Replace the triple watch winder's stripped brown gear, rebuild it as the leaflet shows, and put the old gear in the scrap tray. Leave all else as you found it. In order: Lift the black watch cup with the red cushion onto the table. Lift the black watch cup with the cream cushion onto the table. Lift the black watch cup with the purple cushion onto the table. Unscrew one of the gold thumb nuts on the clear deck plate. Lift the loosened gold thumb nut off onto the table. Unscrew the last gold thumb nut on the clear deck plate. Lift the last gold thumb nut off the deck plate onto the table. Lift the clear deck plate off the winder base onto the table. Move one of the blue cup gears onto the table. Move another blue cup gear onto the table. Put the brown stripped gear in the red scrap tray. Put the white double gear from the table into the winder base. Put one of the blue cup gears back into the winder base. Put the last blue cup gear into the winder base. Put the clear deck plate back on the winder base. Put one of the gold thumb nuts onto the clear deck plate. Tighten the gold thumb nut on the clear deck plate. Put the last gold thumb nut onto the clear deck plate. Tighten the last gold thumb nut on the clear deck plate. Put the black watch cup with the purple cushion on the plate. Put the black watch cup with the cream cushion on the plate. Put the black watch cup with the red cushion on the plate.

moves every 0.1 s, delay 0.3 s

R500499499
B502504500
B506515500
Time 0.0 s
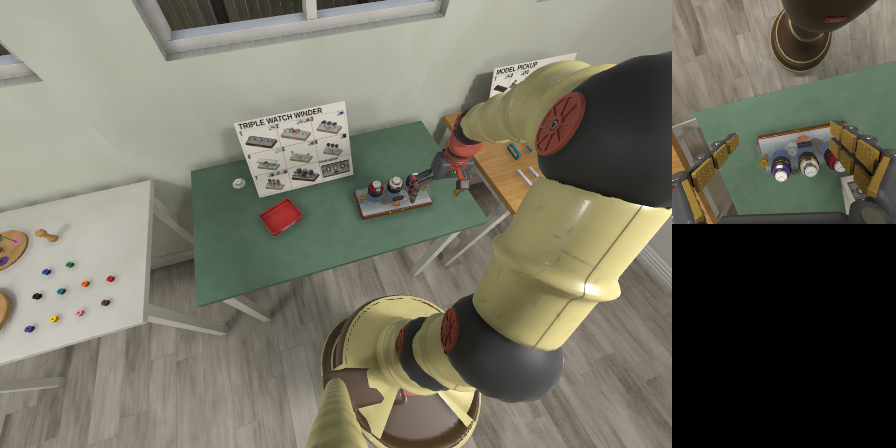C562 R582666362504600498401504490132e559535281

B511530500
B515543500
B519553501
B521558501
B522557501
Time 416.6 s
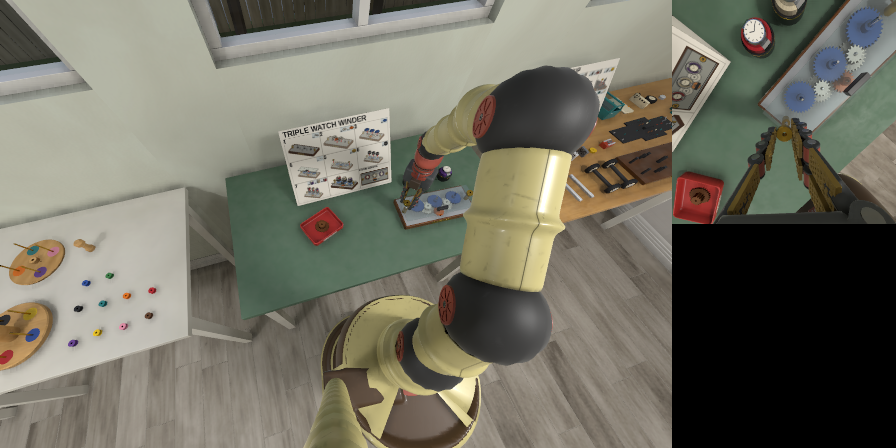C562 R569694375498600504586504448023e558550304

R501503499
hold
R500499499
hold
hold
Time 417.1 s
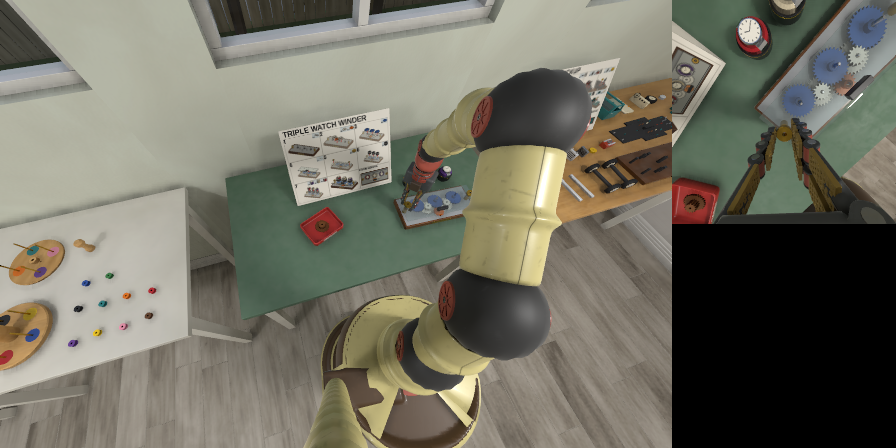C562 R570697375498600504586504448023e559552306

hold
hold
R499499498
hold
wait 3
R500499499
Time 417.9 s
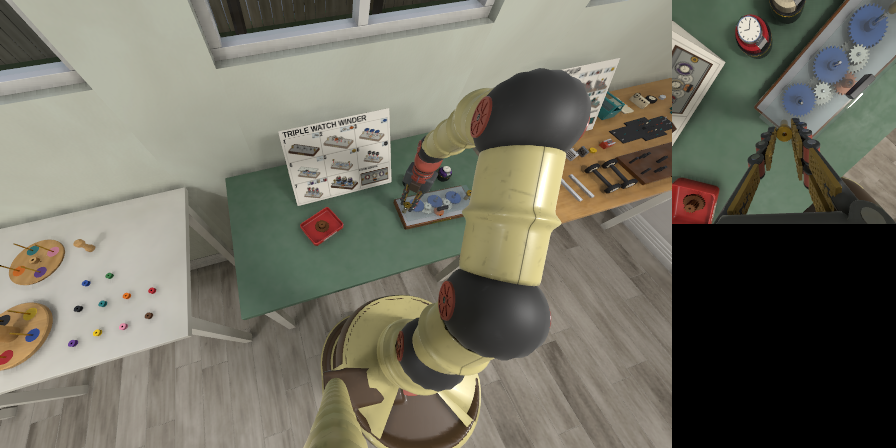C562 R570698375498600504586504448023e559552306

hold
R500500498
R500500499
R500500499
R500500499
hold
R500500499
hold
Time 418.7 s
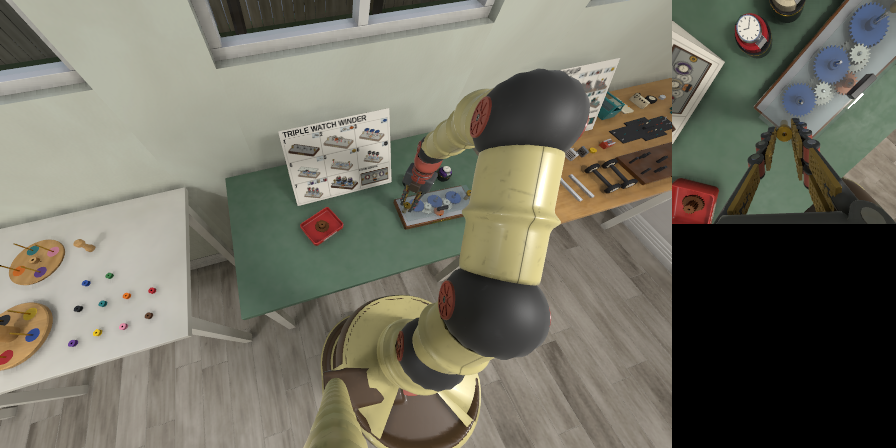C562 R570698375498600504586504448023e559553307

hold
R501499499
R501500499
hold
R500500499
hold
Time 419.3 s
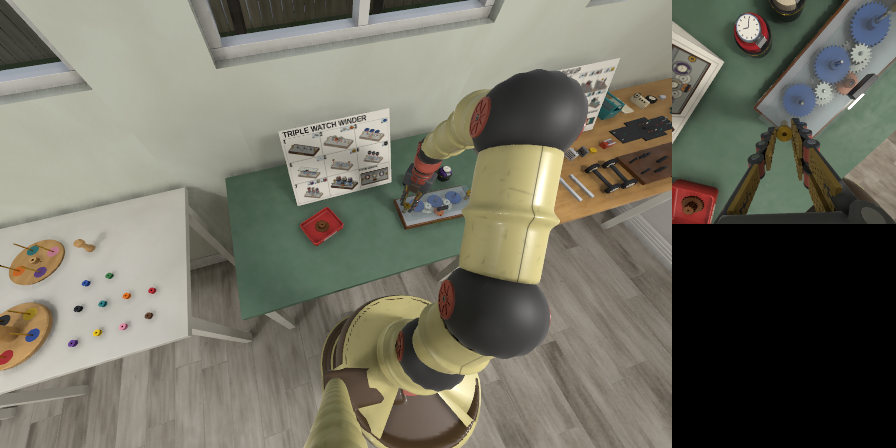C562 R570699375498600504586504448023e560553307

R499500498
R500498499
hold
hold
hold
hold
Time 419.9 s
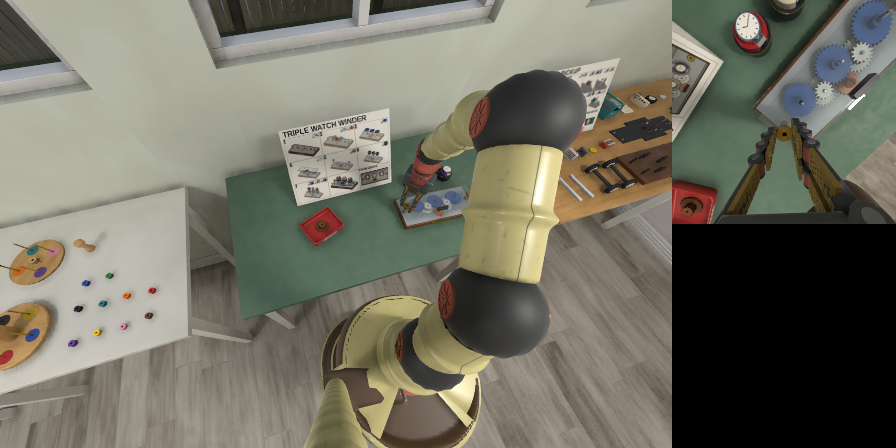C562 R570699375498600504586504448023e559553307

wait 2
R500499499500502500500
R500499499500511500500
R500499499500523500500
R500499498500538500500
R500499498500549500500
R500499498500555500500
R500499498500557500500
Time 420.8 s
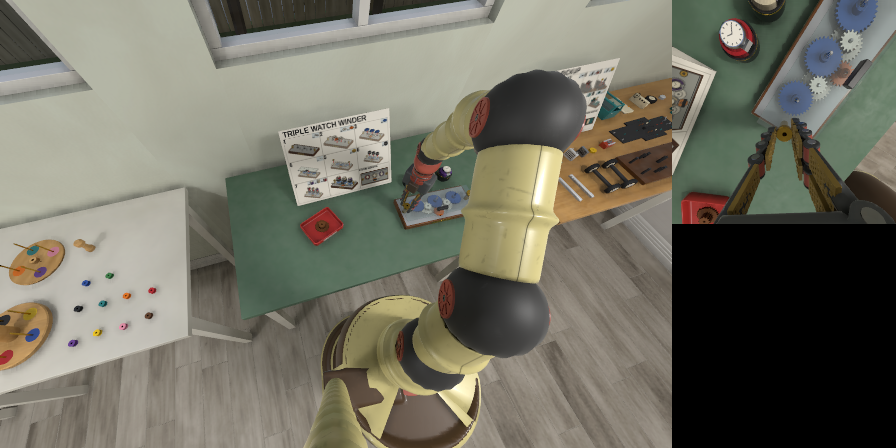C562 R570700375499600504573504432023e560553308

R500499498500557500500
R500499498500557500500
R500499498500557500500
R500499498500557500500
R500499498500557500500
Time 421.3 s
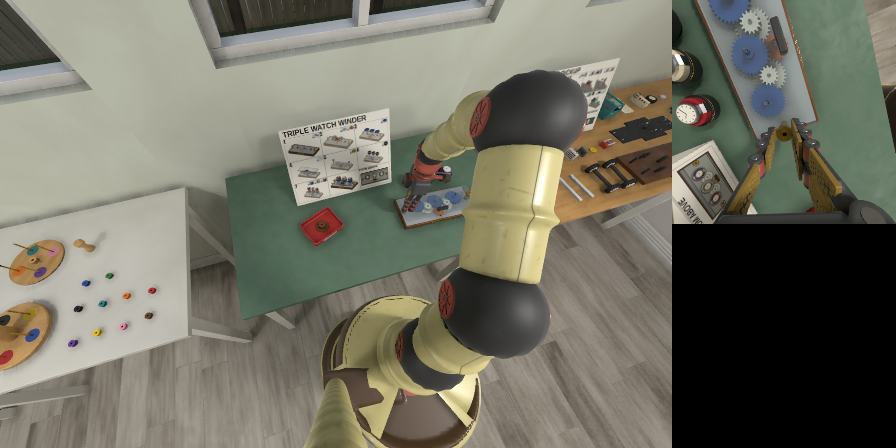C562 R571700376503600503486504401023e560553307

R499499498500557500500
R499499498500557500500
R499499498500556500500
R499499498500556500500
R498499498500557500500
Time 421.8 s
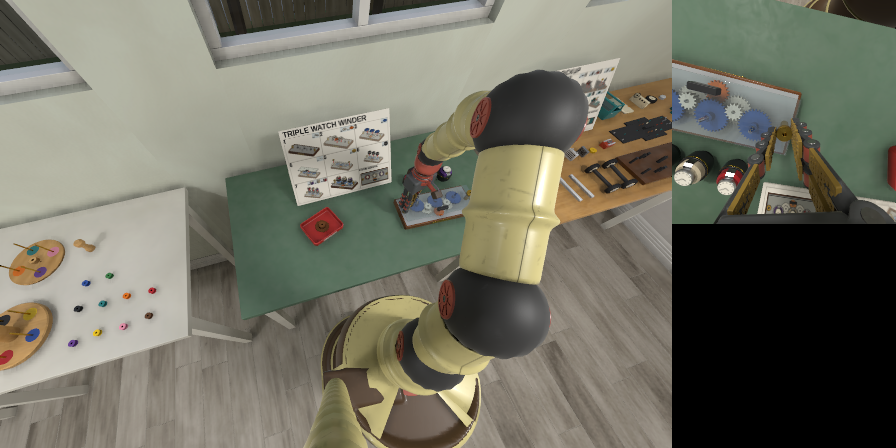C562 R572700376504600499410504457023e560553307

R498499499500557500500
R498499499500557500500
R499499499500557500500
R499500499500557500500
R499500499500557500500
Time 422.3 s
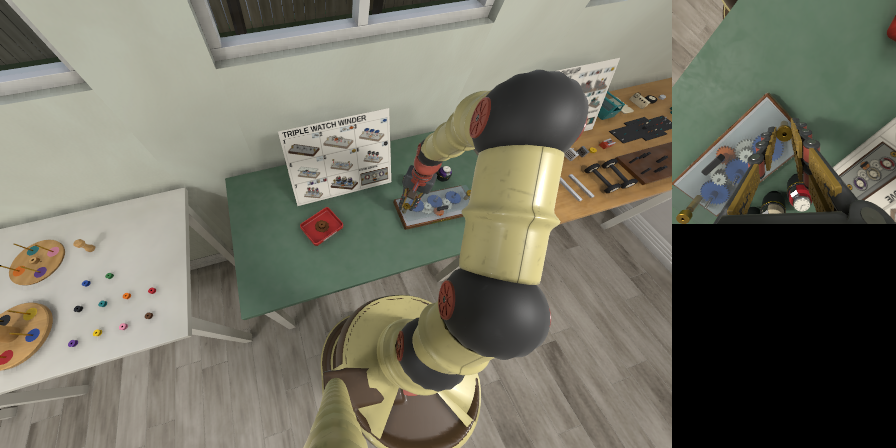C562 R573700375502600496414504551023e559553307

R499500500500557500500
R499500500500556500500
R499500500500556500500
R499500500500557500500
R500500500500557500500
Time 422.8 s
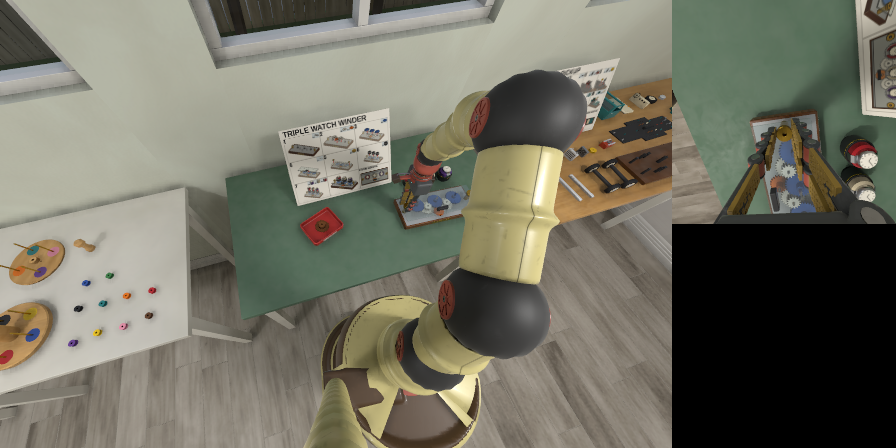C562 R572700374498600496496504600023e559553307

R500500500500557500500
R500500500500555500500
R500499500500546500500
R500499500501534500500
R500499500501519500500
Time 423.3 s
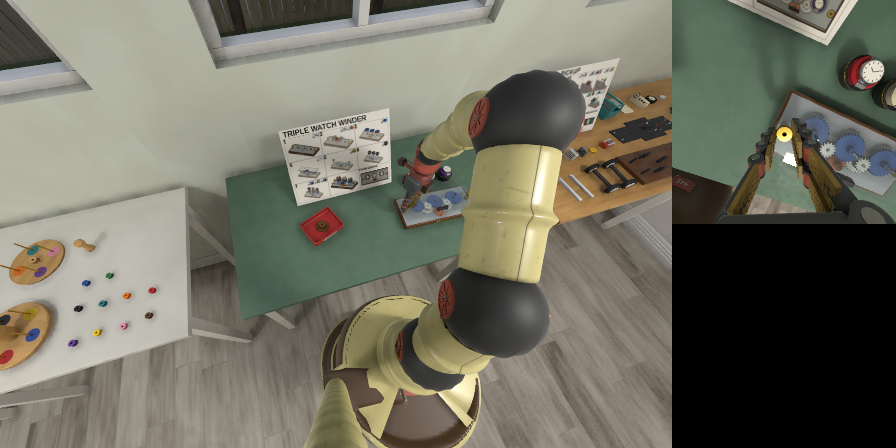C562 R571700374496600500581504559023e559553308

hold
hold
hold
R500499500500499500514
R500499500500499500512
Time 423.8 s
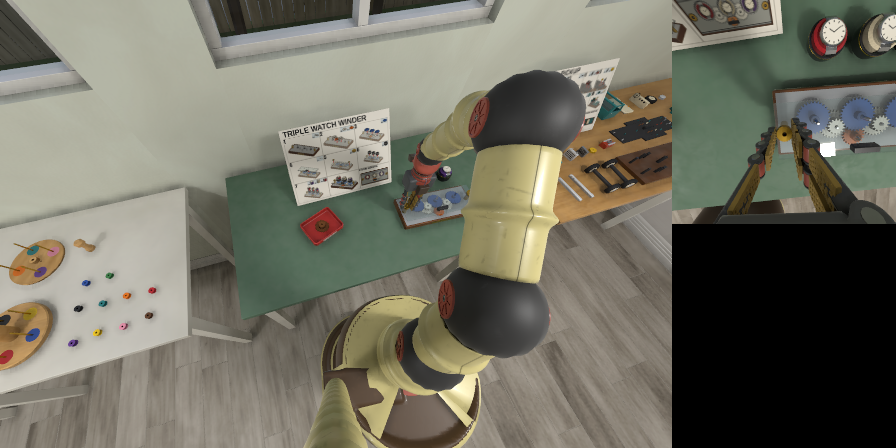C562 R570700374496600502598504521023e559553308

hold
hold
hold
hold
hold
hold
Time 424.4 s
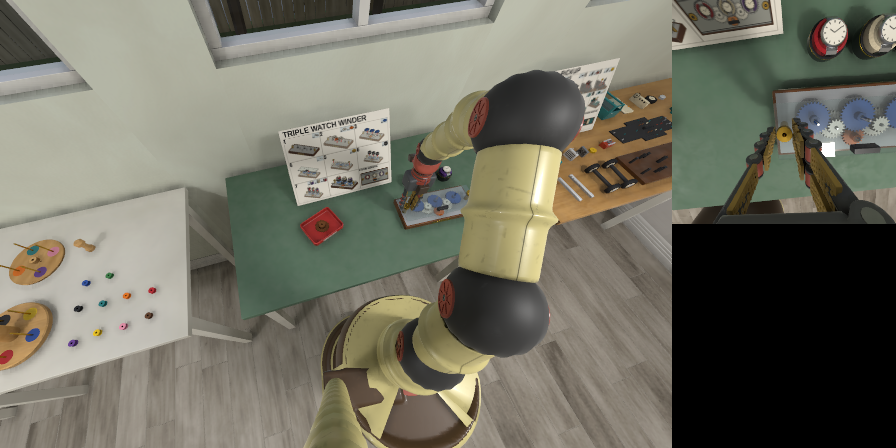C562 R570700374496600501598504522030e559553308

R500498498
hold
R500499498500494500500
R500499498500484500500
R500499498500470500500
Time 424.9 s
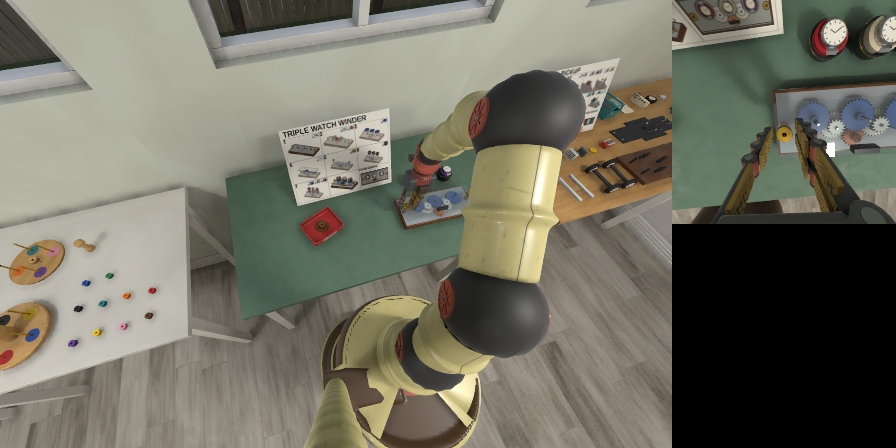C562 R570700374496600502597504522035e559553308

R500498499500456500500
R500498499500447500500
R500498500500443500500
R500498499500443500500
R500498499500443501500
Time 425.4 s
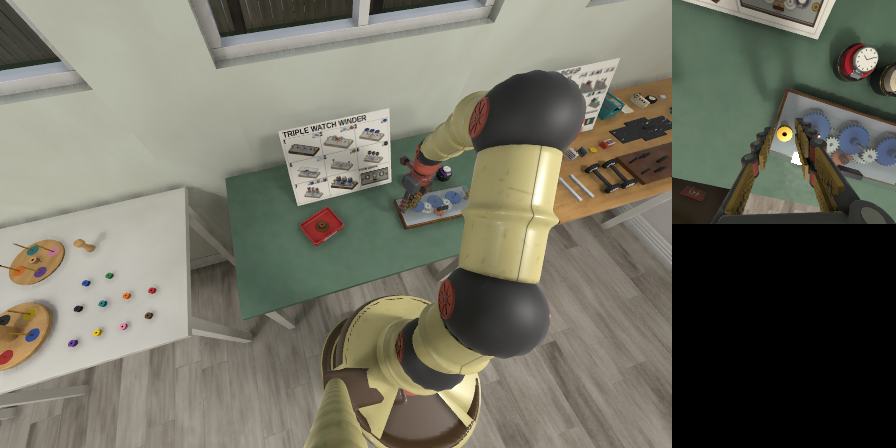C562 R571700373496600499577504564035e559553307

R500498499500443501500
R501498499500443500500
R501498498501444500500
R500498498500444500500
R500498498500443500500
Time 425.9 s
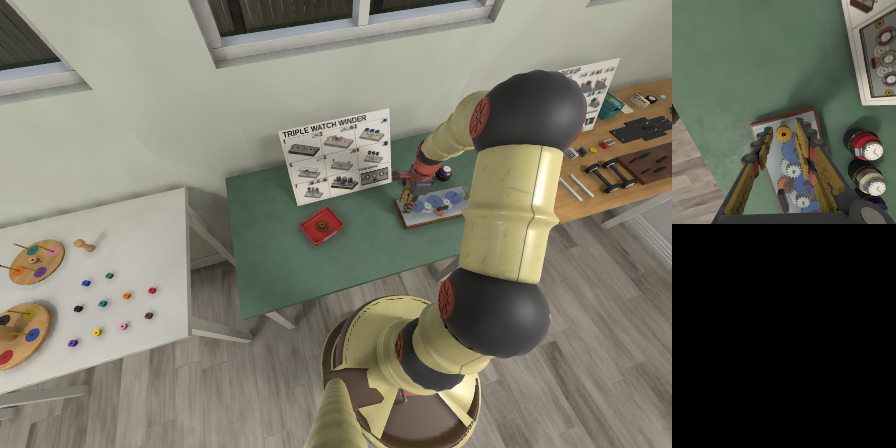C562 R572700374497600496488504599035e560553307

R500499500500443500500
R500499499500443500500
R500499499500443500500
R500498499501443500500
R500498499501444500500
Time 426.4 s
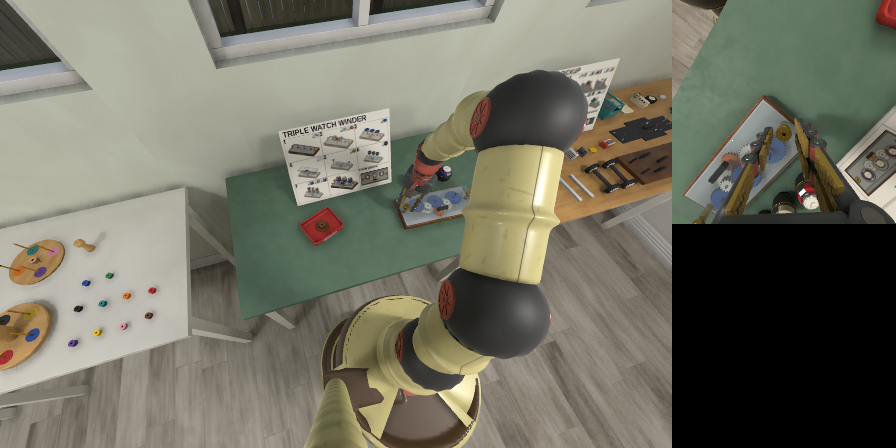C562 R573700375502600496411503545035e560553307

R500498499500444500500
R500499499500443500500
R500499500500443500500
R500499499501443500500
R500498499501443500500
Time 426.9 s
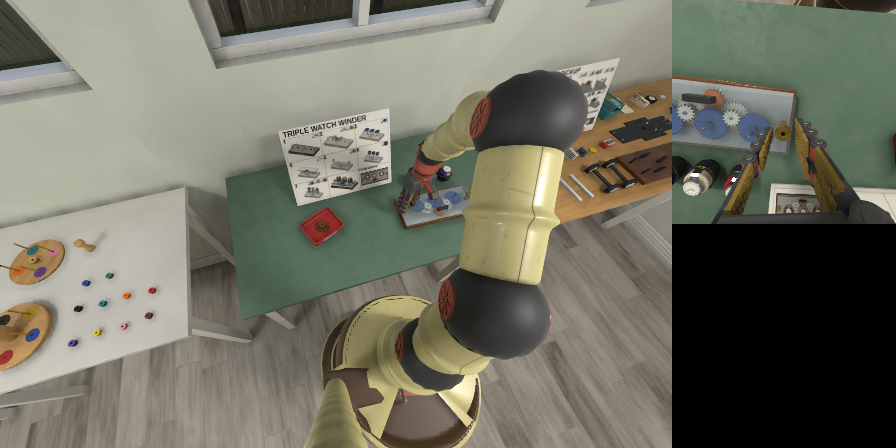C562 R572700376504600499413503451035e560553307

R500498499501443500500
R500498499500443499500
R500499499500443499500
R500499499500444500500
R500499499500444500500
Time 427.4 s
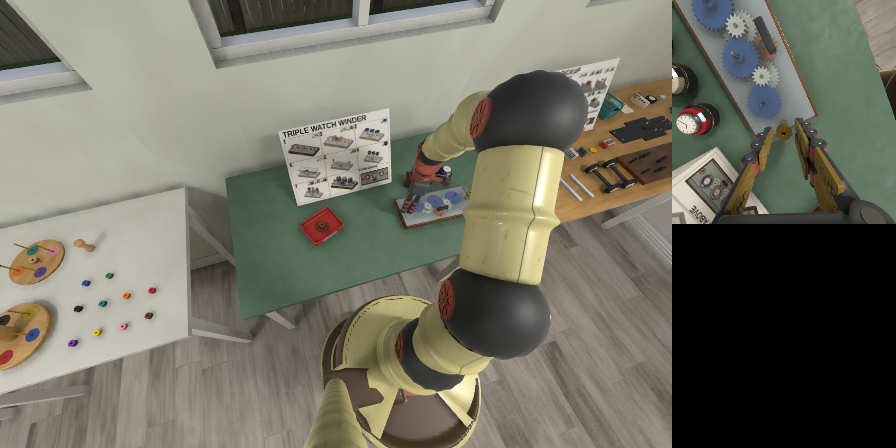C562 R570700376502600504493504400035e560553307

R500499499500449500500
R499499498500459500500
R499499499500474500500
R500498499501488500500
hold
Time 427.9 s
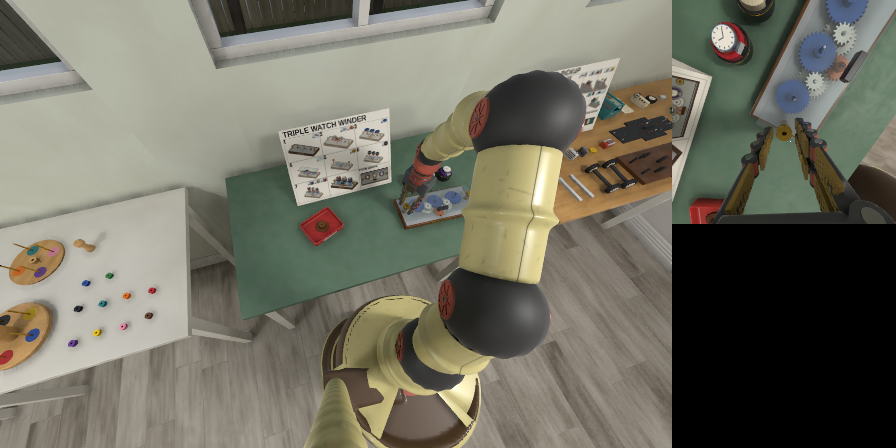C562 R570700375499600504576504435035e559553307

hold
hold
R500499499500500500484
hold
hold
hold
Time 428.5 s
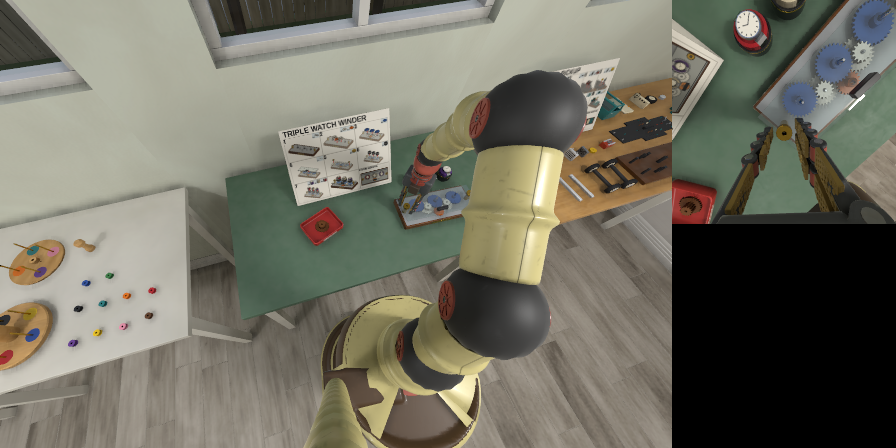C562 R570700374498600505586504449035e559553307

hold
hold
hold
R500498499500500500494
R500498499500502500500
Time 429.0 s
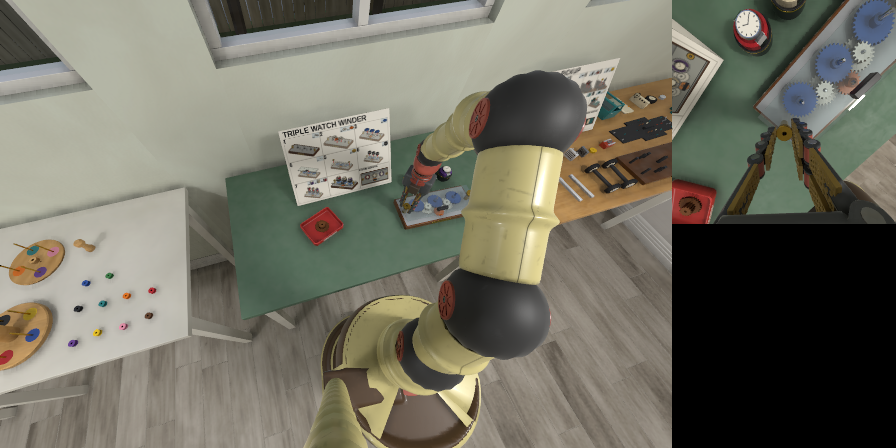C562 R570700374498600504586504449024e559553307

R500498499500511500500
R500498499500523500500
R500498499500538500500
R500498499500550500500
R500498499500556500500
R500498499500557501500
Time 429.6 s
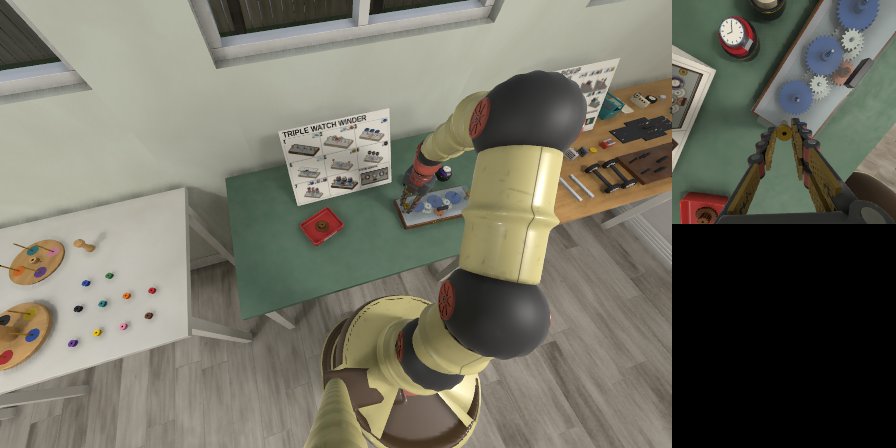C562 R570700375499600505573504432023e560553307

R500498499500556501500
R500498499500557500500
R499498498500557500500
R499498498500557500500
R499498498500557501500
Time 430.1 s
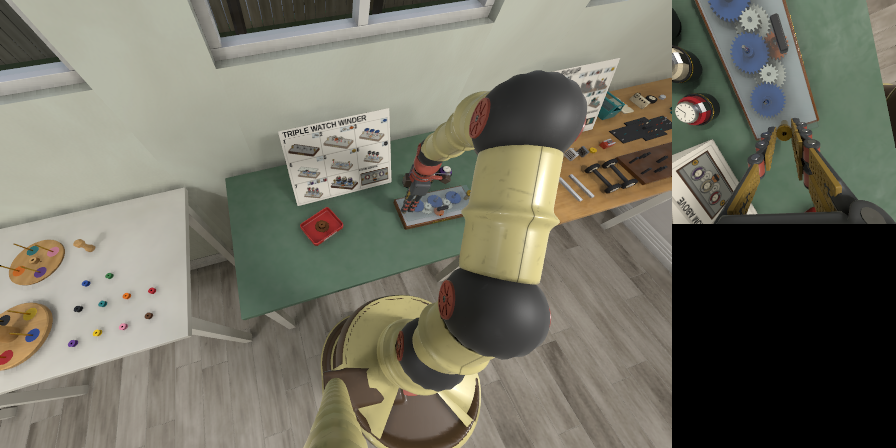C562 R570700376503600504487504401023e560553307

R499498498500557501500
R498498498500557501500
R498498498500557500500
R498498498500557501500
R499498498500557501500
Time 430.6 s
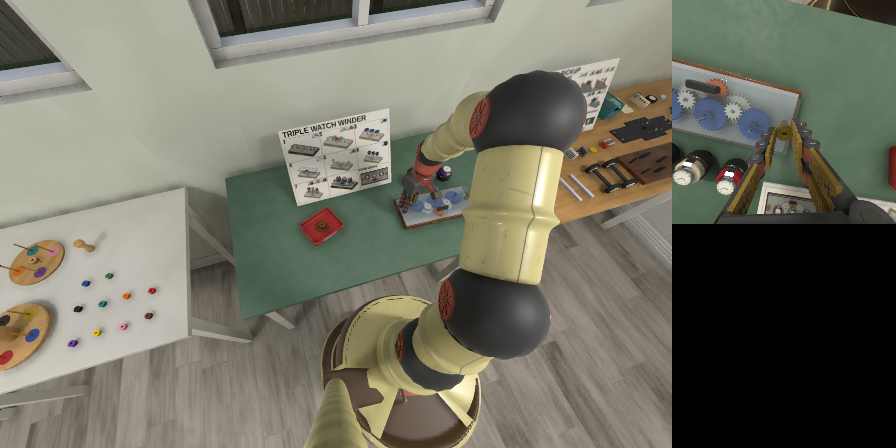C562 R572700376505600500410504457023e559553307

R499498498500557501500
R498498499500557501500
R498498499500557501500
R498498499500557501500
R498498499500557501500
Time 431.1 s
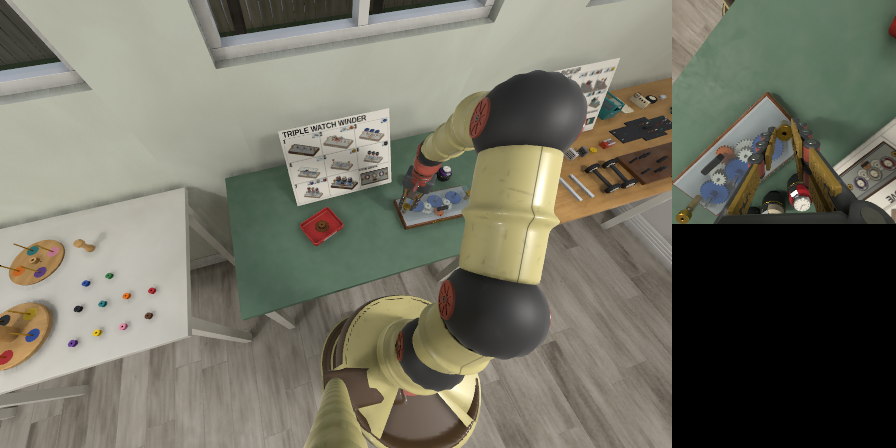C562 R573700375502600496414504552023e559553307

R499499499500557501500
R499499499500557501500
R499499499500557500500
R499499499500557500500
R499500499500557500500
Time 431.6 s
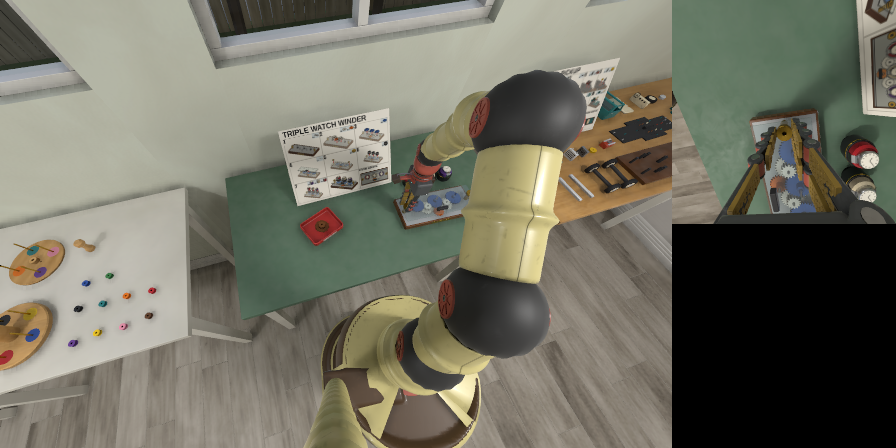C562 R572700374497600496496504600023e559553307

R499500499500557500500
R499500499500555500500
R500499499500546500500
R500499499500534500500
R500499499500518500500
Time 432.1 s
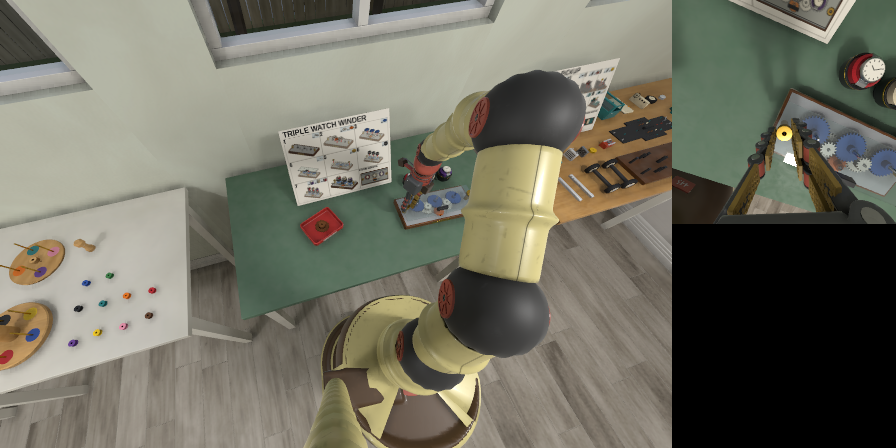C562 R571700373495600500581504558023e560553308

R500499499500507500500
hold
hold
R500499499500500500514
R500499499500500500512
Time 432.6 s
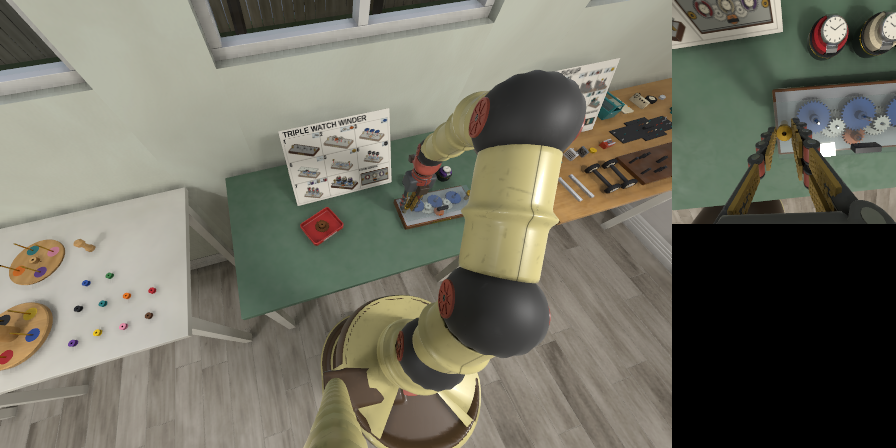C562 R570700373496600502598504521023e560553308

hold
hold
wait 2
R500498499501498500500
R500498499501489500500
R500499500500477500500
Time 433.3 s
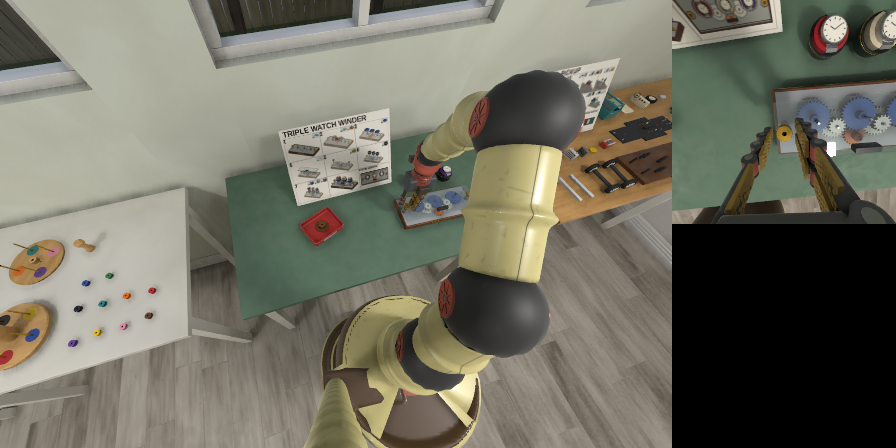C562 R570700373496600501598504521036e560553308

R500499500500462500500
R500498500500451500500
R500497499500445500500
R500497498500443500500
R500498498500443500500
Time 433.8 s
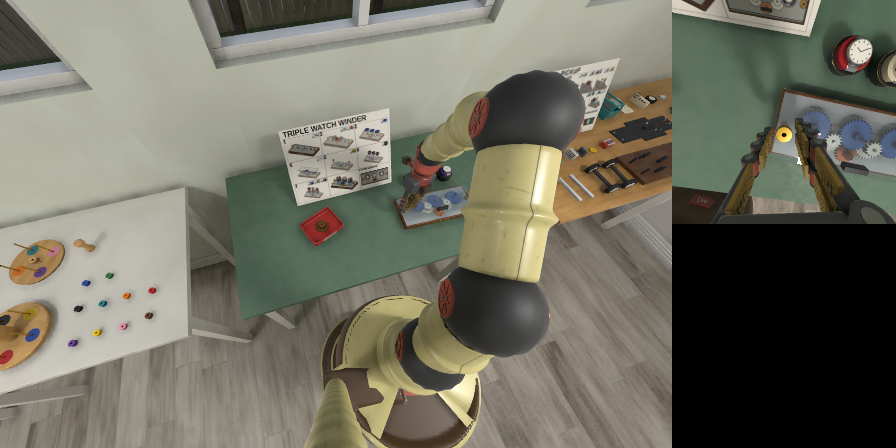C562 R571701373495600500583504556036e560554308

R500499499500443500500
R500499499500443500500
R500499499500443500500
R500499499500443500500
R500499499500444500500
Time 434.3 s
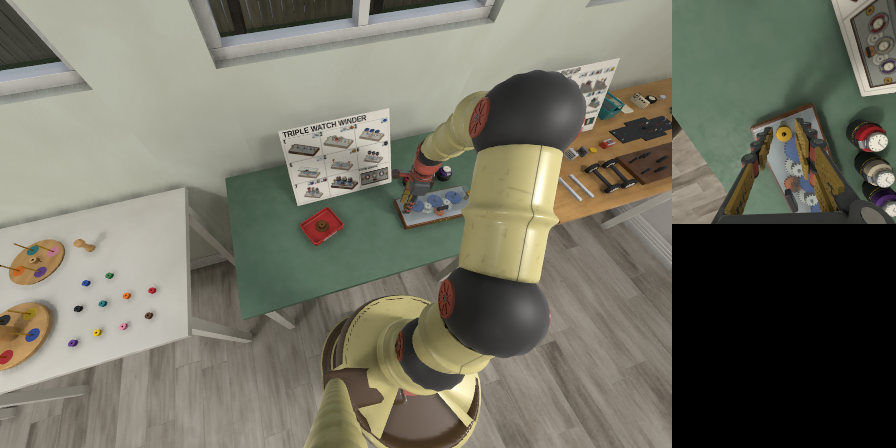C562 R572700374497600496499504600036e560553308

R500498499500444500500
R500498499500443500500
R500498499500443500500
R500499498500443500500
R500499499501443500500
